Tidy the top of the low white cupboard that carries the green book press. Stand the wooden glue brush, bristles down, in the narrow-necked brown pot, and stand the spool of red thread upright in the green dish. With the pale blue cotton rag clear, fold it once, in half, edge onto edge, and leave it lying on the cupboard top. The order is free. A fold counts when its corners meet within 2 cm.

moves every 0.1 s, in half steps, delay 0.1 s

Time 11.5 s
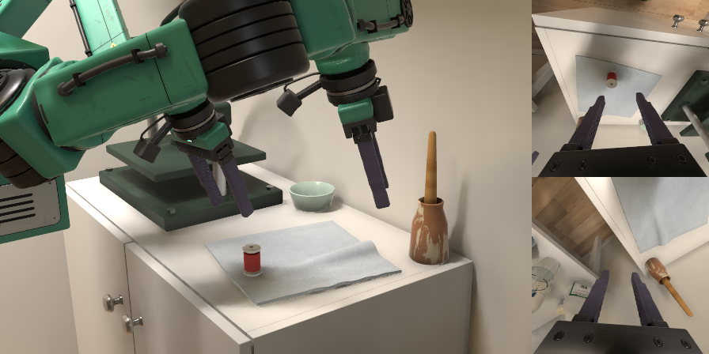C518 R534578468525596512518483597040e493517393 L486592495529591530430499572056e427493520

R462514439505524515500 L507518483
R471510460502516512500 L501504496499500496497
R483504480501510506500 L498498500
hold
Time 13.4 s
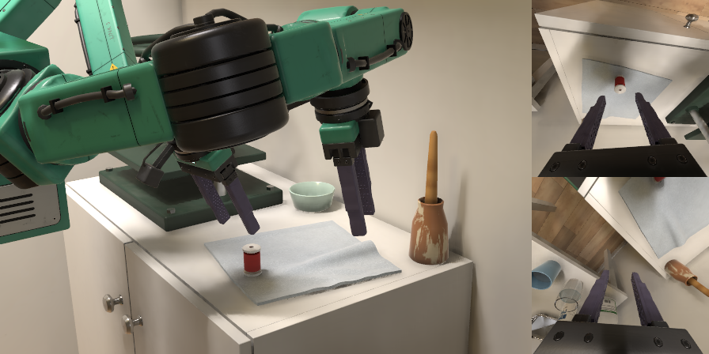C518 R528581458519597512533482593040e490522384 L488596493531590531430500571053e431495518

L522560523500500500493
L517554520
L510536515e521534515
L503518508e511524518
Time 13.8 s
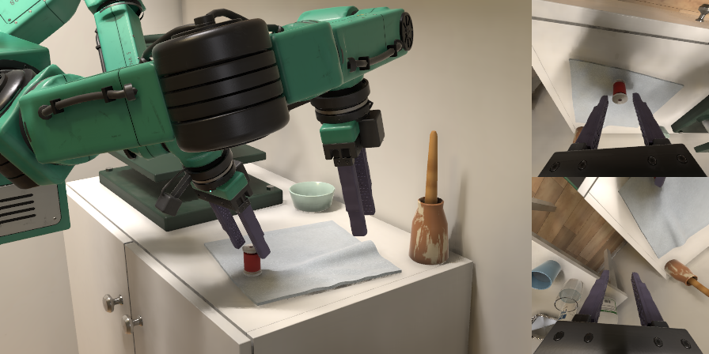C518 R528581458519598512533483593040e490522384 L492608497531590531430499571044e437503518

hold
hold
L498498500500500500460
L498498500500500500460
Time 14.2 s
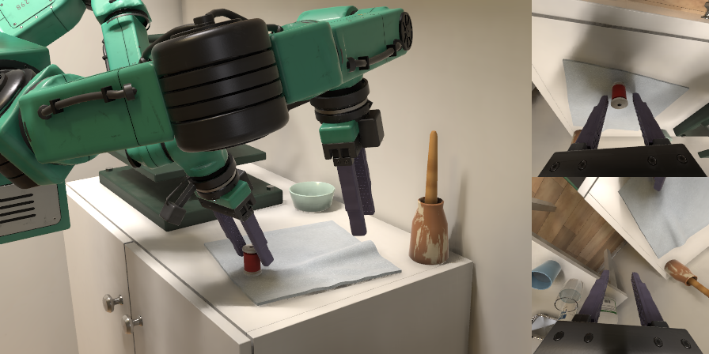C518 R528581458519597512533483593040e490522384 L492609498531590531430500571044e437504519

L498498500500500498460
L498498500500500498490
L498500500500500500490
L498500500500500500490
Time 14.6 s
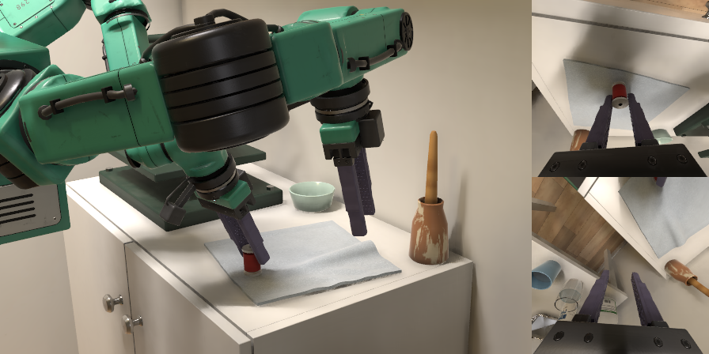C518 R528581458519598512533483593040e490522384 L493610498531590531430500571026e437504519

hold
hold
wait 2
L498480502
L500460510500498500500
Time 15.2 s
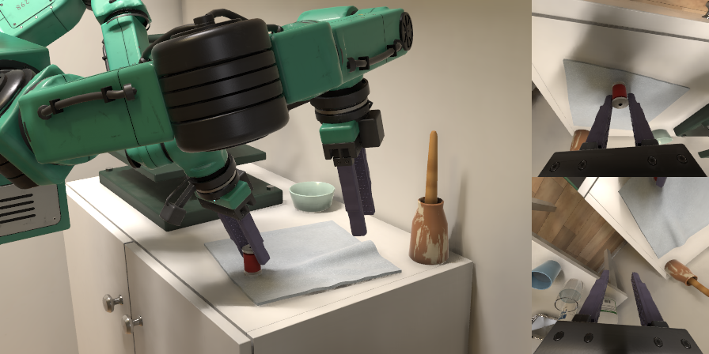C518 R528581458519598512533483593040e490522384 L493608498532590531430500571026e436503520

L507444531500494500500
L517438556500490500500
L525448579500488500500
L531466590500488500500e480496529
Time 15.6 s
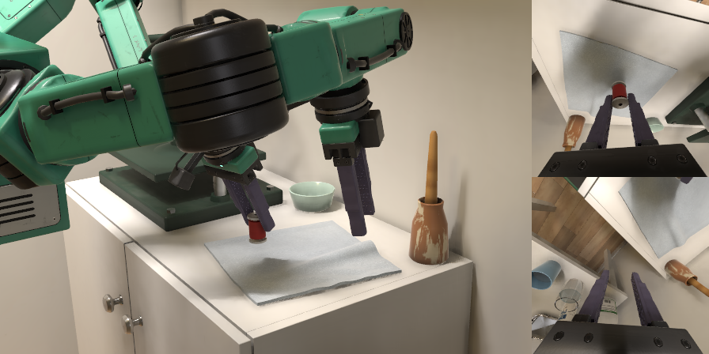C518 R528581458519597512533482593040e490522384 L497596511529590532425500566026e430499527

L534480596502490500500e489508530
L536488596502492500500e494530550
L534494596500492500500e494552566
L532496598500492498500e494564566
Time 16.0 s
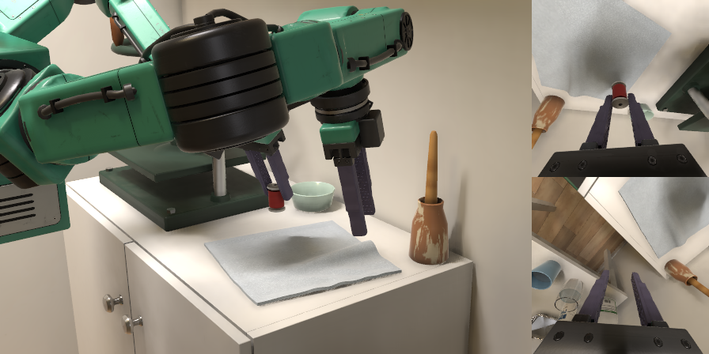C518 R528581458519597512533482593040e490522384 L504594529527590534421500562026e428505537

L532498600502492498500e494564554
L532498600502492498500e501550532
L534498598502492498500e507546519
L536498596502492498500e512546510
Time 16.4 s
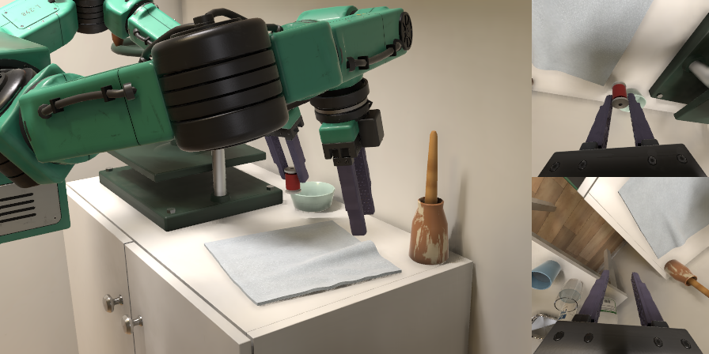C518 R528581458519597512533482593040e490522384 L512594551525590536418500557026e427516545

L533502594502492500500
L532504588502494498500
L525512567502494498500
L515514542
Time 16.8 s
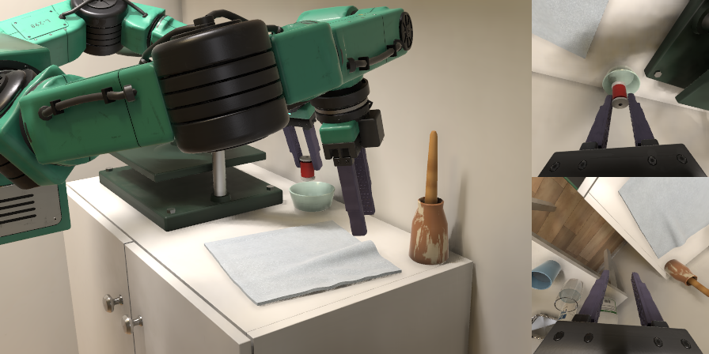C518 R528581458519597512533483593040e490522384 L519597571522590537414499552026e432525544

L507508517502498498500
hold
hold
hold
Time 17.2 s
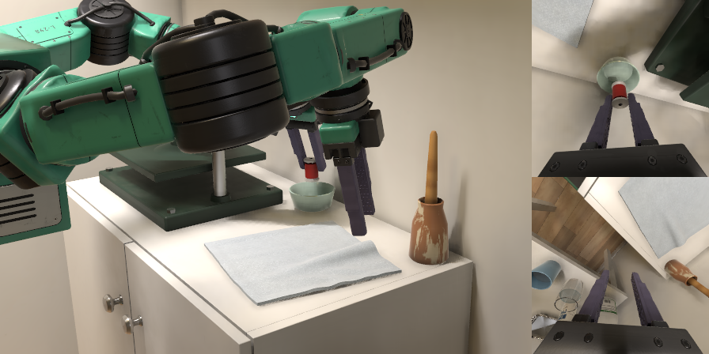C518 R528581458519597512533482593040e490522384 L519597572522590538414500551026e433527544

R498498500 L498498500
hold
L498508500
L496522501
L496536501
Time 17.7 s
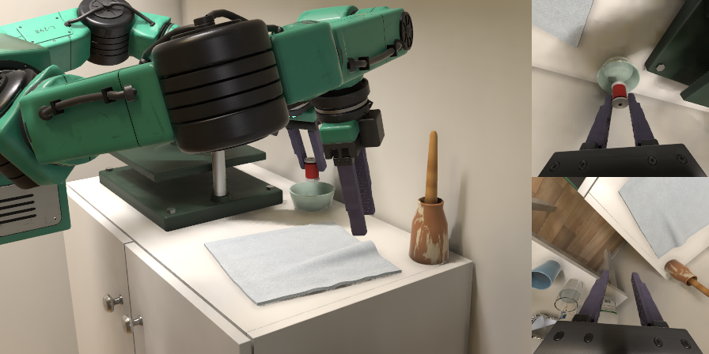C518 R528581458519598512533483593040e490522384 L520599572522590538414500551026e433528544

L496546501
L498544500
L498530500
L496516499
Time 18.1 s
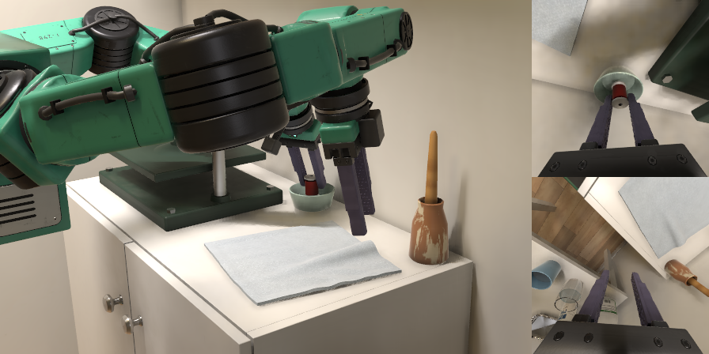C518 R528581458519598512533483593040e490522384 L520608572522590538414500551026e434533543

L496506499
hold
hold
hold
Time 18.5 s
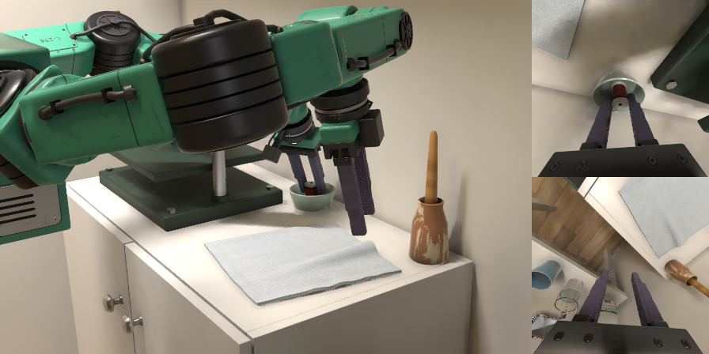C518 R528581458519598512533483593040e490522384 L519610572522590538414500551026e434533543

hold
L496498499
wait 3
R492502503500504502500 L498498498500500500517
R485506506501508506500 L496494499
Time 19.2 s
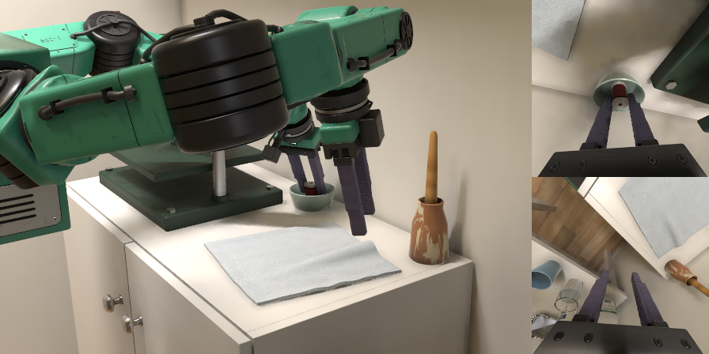C518 R528581458518598512534483592040e490522384 L519609572522590538414500551026e434533543

R477514510503514508500 L495478497
R470518515506520509497 L491458491
R464522518506522513500 L476444476496492499500
R462522518506524515500 L461442462492482499496
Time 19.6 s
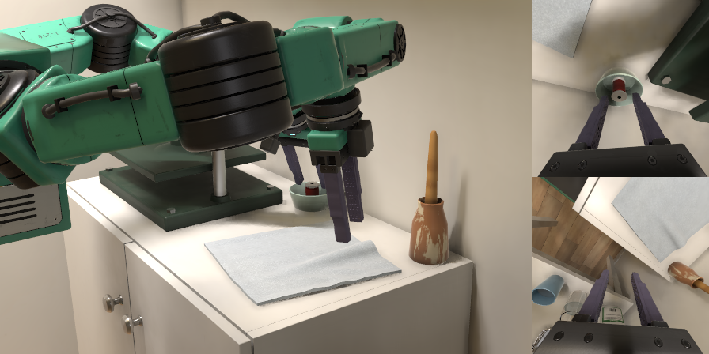C518 R522585461512598512547483587037e491523386 L517602570522590537413501549043e431528546

R462524518506524515500 L449466449488474502500
R462524518506524513497 L442494444484468503496e483474509
R463524520506524513500 L440508443482464503500
R463524520506524515500 L438512443482464503500
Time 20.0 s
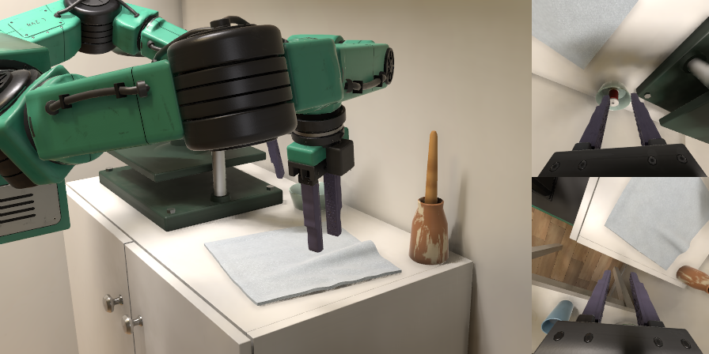C518 R515591465505599515564485575034e492523387 L506598558514594532404504529037e426522549

R462524518508524515500 L440512441484464503500
R462522518508526513500 L440510441484464503496
R464522518506526513500 L440510441482464503500
R463524520506524515496 L440510441482466503500e482494511
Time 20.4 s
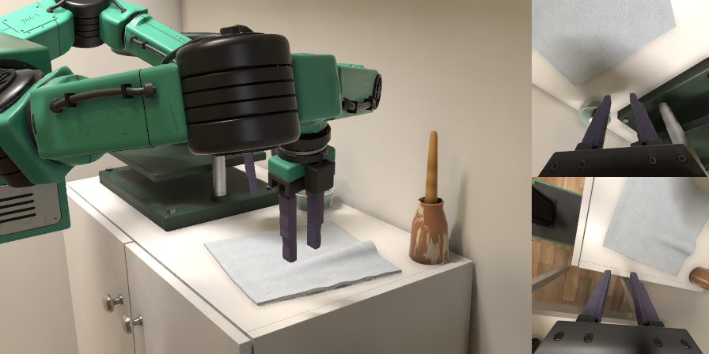C518 R507596470498598520578490561034e493525388 L494601546506597524400506503033e422520552

R463524520506524515500 L440510441482466503500e483492509
R465522520506524513495 L442512440482464503496e480496511
R467522520506524513500 L442510440482464503500e482500511
R468520517508522511500 L444510442484466503500e482500511
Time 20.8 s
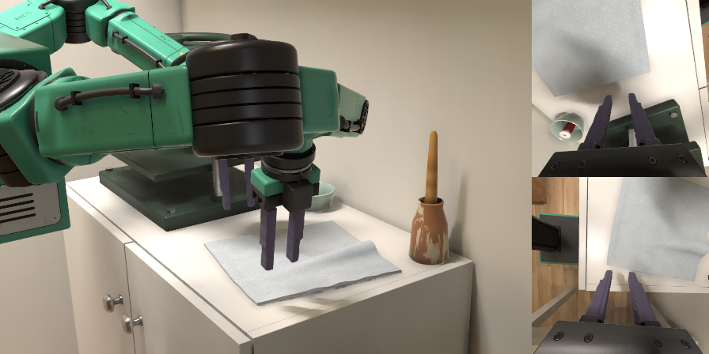C518 R499602474490596526590497544029e494527390 L481603532500599511404503474029e417519554

R476514512506516509500 L456508454486474502500
R483508509503510506500 L469504469490482502500
R491504506503506504500 L481502483494490501500
hold
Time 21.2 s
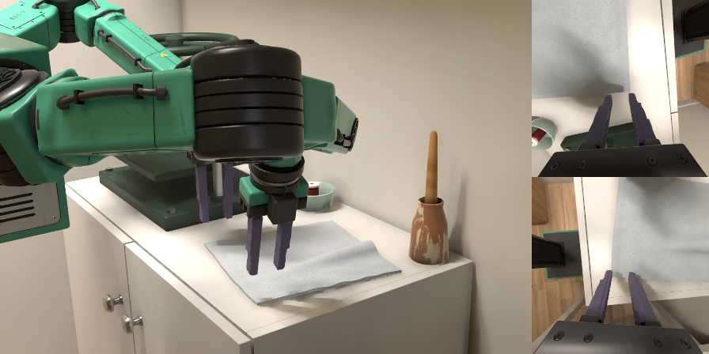C518 R496604476489595528593500537029e495528390 L475604526499600505407501463029e414519556

hold
hold
hold
R498510500e503510504 L498510498
R498524500500498500500e505516505 L500524498
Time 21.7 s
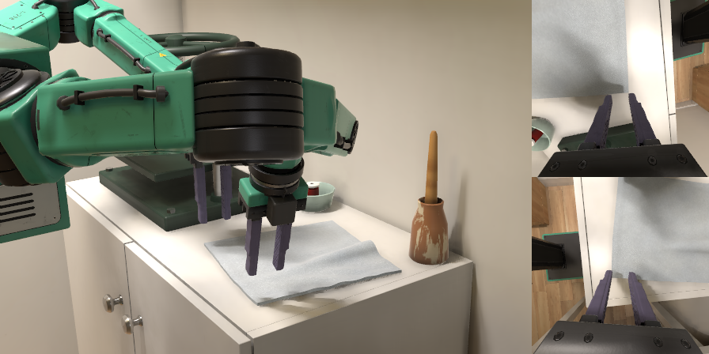C518 R496604476488595529593500537029e495529390 L475605526498600505407500463029e414520556

R500532500e505520507 L500534498
R500534502e508518509 L500536498e515512495
R498530500 L498530498
R496522501500500498500 L498522498
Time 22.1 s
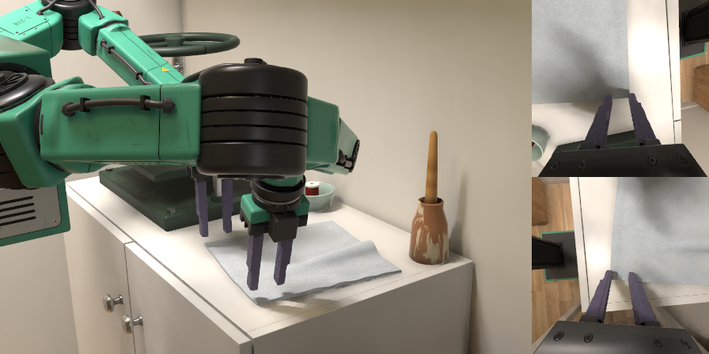C518 R496612476488595529593501538029e496532391 L475612526498600505407500463029e417522555

R496512499 L498512498500498500500
hold
R500500500500500500497
R500498500500500500509
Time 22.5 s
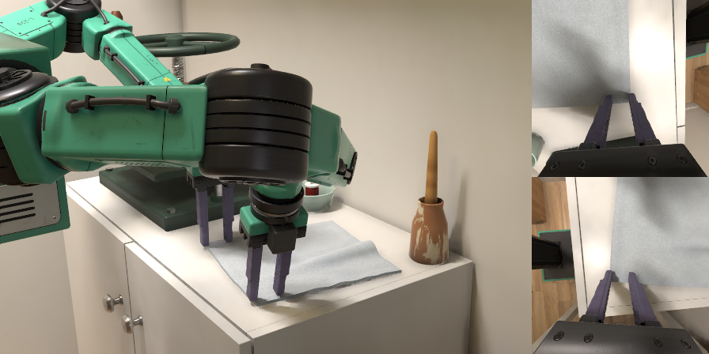C518 R496614476489595528593500538029e496533392 L475614525498600505408500462029e417523555

hold
hold
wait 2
R498500500 L498500500
R498502500 L498504500
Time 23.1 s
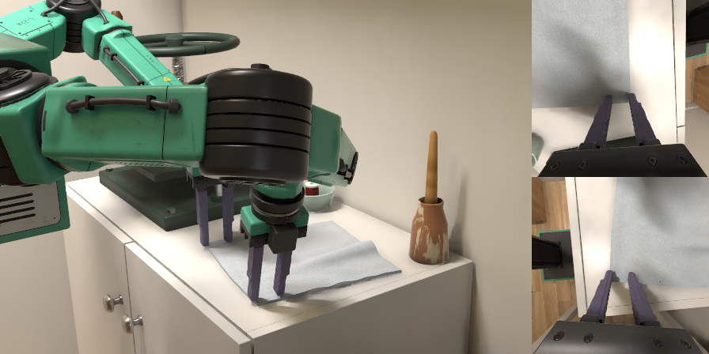C518 R496614476488595528593500538028e496533392 L475614525498600505408500462029e417523555

R496504501 L498506500
R496504501 L498506500500500500497
R498502502500500500490 L498508500500500500490
R502502502500500500490 L500508502500500500490
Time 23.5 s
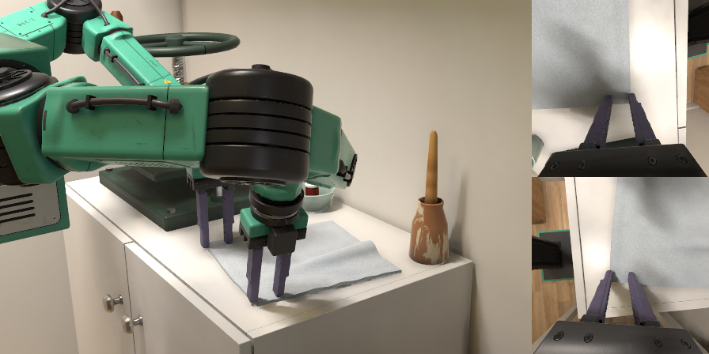C518 R496615477489595528593500538028e496533392 L476615525498600505408500462019e418524555

R505502503500500500490 L503506504500500500492
R507502505500500500494 L505506503
R507502505500500500491 L505506503500500500496
R507504503 L507506503
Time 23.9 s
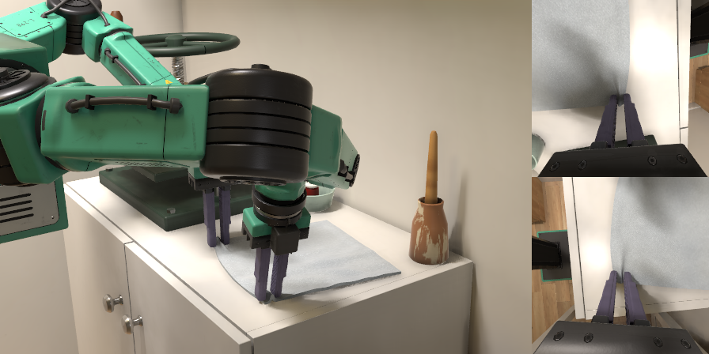C518 R497615477488595529593500538008e497533393 L477615526498600505408500462006e418524555

R505504503500500500495 L505506503500500500495
R507504503 L505504505
R507504503 L505504505
L505504503
